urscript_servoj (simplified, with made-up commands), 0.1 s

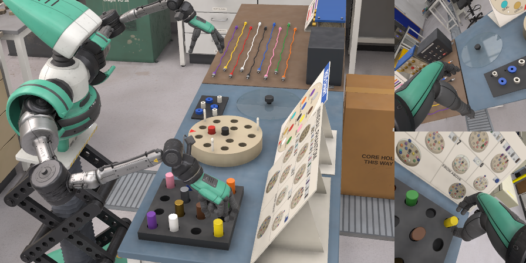R joints 73 61 -47 81 66 -72 14, 621 -408 86, 0 0 -100, 100 -1 0, 37, tips 15 21 124, 24 73 125, 6 73 125, -10 40 66, -21 39 60. L joints 100 100 -68 116 85 -78 25, 429 445 182, 0 0 -100, -99 -13 0, 96, tips 15 12 123, 21 -106 124, 4 -106 125, -13 -107 122, -28 -104 102. Torso joints 230. Base. Camera 849 -1539 1039, -20 83 -52, 98 20 -5
right: servoj([1.2661, 1.0651, -0.8215, 1.4164, 1.1464, -1.2536, 0.2428])
right: rq_move(157)
right: set_thumb([0.015, 0.021, 0.124])
right: set_index([0.024, 0.073, 0.125])
right: set_middle([0.006, 0.073, 0.125])
right: set_ring([-0.010, 0.040, 0.066])
right: set_little([-0.021, 0.039, 0.060])
left: servoj([1.7431, 1.7431, -1.1833, 2.0283, 1.4884, -1.3598, 0.4300])
left: rq_move(0)
left: set_thumb([0.015, 0.012, 0.123])
left: set_index([0.021, -0.106, 0.124])
left: set_middle([0.004, -0.106, 0.125])
left: set_ring([-0.013, -0.107, 0.122])
left: set_little([-0.028, -0.104, 0.102])
set_torso([0.230])
set_base([0.000, 0.000, 0.0000])

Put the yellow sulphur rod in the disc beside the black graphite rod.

right: servoj([1.2618, 1.0653, -0.8223, 1.4172, 1.1451, -1.2490, 0.2439])
right: rq_move(156)
right: set_index([0.024, 0.072, 0.125])
right: set_middle([0.006, 0.072, 0.125])
right: set_ring([-0.011, 0.040, 0.066])
set_base([0.000, 0.000, 0.0002])
